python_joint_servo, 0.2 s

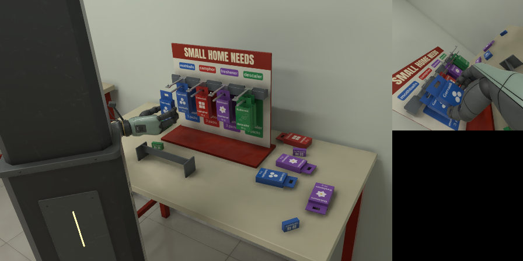R joints 5 -2 59 -96 -79 -146, 446 -276 928, 70 -71 0, -71 -70 -3, 52, tips 20 19 149, 31 90 150, 8 90 150, -14 51 68. Torso joints 818. Base. Camera -857 -204 1522, 87 -12 -47, -18 -98 -9
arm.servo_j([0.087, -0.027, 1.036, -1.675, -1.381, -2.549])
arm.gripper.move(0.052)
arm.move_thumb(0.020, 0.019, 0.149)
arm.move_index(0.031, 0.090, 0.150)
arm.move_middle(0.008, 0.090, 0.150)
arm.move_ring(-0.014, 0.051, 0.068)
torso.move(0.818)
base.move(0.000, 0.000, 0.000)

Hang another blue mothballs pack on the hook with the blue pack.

arm.servo_j([0.099, -0.017, 1.025, -1.686, -1.374, -2.552])
arm.gripper.move(0.037)
arm.move_thumb(0.021, 0.035, 0.147)
arm.move_index(0.030, 0.083, 0.149)
arm.move_middle(0.008, 0.081, 0.148)
arm.move_ring(-0.014, 0.052, 0.068)
